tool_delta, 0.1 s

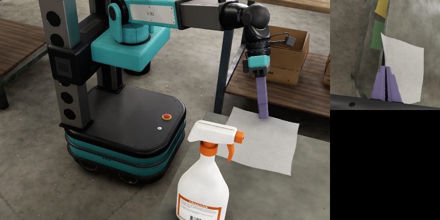R 295 660 835, 14 87 -48, -34 -41 -85, 2. Camera 1477, 1 62 79, 100 -2 0

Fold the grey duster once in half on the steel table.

R501515498526500509498
